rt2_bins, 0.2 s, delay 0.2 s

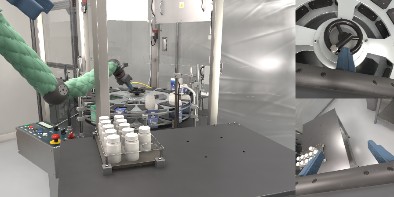R 586 -386 468, 72 23 -66, 17 -97 -15, 110. L 671 950 101, 50 44 -74, 65 -76 0, 0. Camera 737 -815 422, 2 98 -22, 100 -2 0

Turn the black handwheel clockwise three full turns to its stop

0 128 128 128 128 128 128 0 131 152 128 128 128 128 255
